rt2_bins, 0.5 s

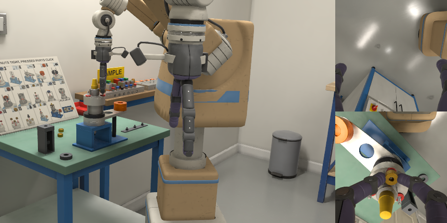R 295 -132 213, 0 0 -100, 3 100 0, 14, tips 0 -15 146, 0 15 146. L 146 616 285, 0 0 -100, 0 -100 0, 126, tips 0 75 146, 0 -74 147. Base. Camera 257 1225 473, -14 -96 -24, -99 13 5

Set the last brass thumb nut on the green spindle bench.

0 128 128 145 128 128 128 255 128 128 128 128 128 128 128 128 128 128 128 128 0 128 128 128 128 128 128 128 128 128
